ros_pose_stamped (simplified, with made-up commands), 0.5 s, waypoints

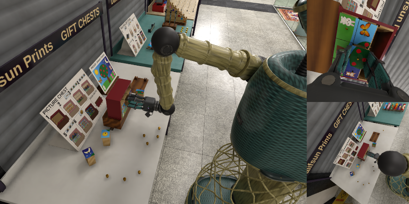R 719 -298 155, 97 -22 0, 0 0 100, 45. Base. Camera 621 647 987, -3 -75 -66, -100 0 5
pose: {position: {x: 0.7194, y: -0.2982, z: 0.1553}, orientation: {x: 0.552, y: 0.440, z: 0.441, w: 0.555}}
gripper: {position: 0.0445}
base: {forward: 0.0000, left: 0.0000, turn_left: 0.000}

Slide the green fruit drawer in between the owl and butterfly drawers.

pose: {position: {x: 0.7221, y: -0.2981, z: 0.1554}, orientation: {x: 0.552, y: 0.441, z: 0.440, w: 0.555}}
gripper: {position: 0.0360}
